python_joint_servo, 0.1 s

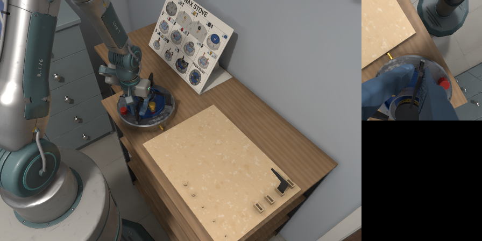R joints -20 32 129 0 19 -12, 413 141 106, 0 0 -100, -54 84 0, 16. Torso joints 247. Camera 70 -460 893, 43 45 -78, 72 -69 -1
arm.servo_j([-0.354, 0.554, 2.259, -0.003, 0.328, -0.214])
arm.gripper.move(0.016)
torso.move(0.247)

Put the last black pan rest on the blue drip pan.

arm.servo_j([-0.361, 0.542, 2.262, -0.003, 0.337, -0.206])
